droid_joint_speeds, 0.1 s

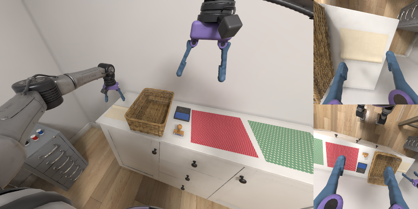R joints 115 7 -80 76 -68 108 -106, 445 3 1235, 0 0 -100, 0 100 0, 100. L joints 83 47 -88 50 -92 84 -152, 608 492 925, 0 0 -100, -42 91 0, 100. Torso joints 256. Camera 122 27 1358, 75 25 -62, 31 -95 0

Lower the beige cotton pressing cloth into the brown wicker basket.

[0.00, 0.00, 0.00, 0.00, 0.00, 0.00, 0.00, 0.00, -0.03, -0.02, 0.00, -0.04, 0.00, -0.03, -0.02, 0.00, 0.000]
